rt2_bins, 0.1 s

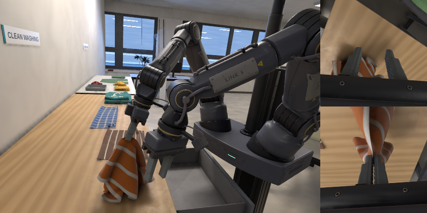R 570 -96 1033, 31 -11 -94, 33 94 0, 3. L 576 107 1013, 19 -10 -98, 98 13 18, 40. Base. Camera 797 446 1318, -52 -81 -28, -85 52 7

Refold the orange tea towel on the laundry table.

0 125 128 125 128 128 128 254 132 130 128 132 130 122 162 128 128 128
